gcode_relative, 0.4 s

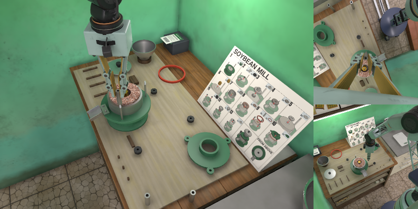R 621 164 258, 0 -2 -100, -85 52 -1, 17. Base. Camera 463 -462 835, 31 62 -72, 90 -44 0

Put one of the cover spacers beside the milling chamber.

G91 G1 X0.9 Y5.1 Z-6.3 A0.0 B0.0 C0.0 S6.8
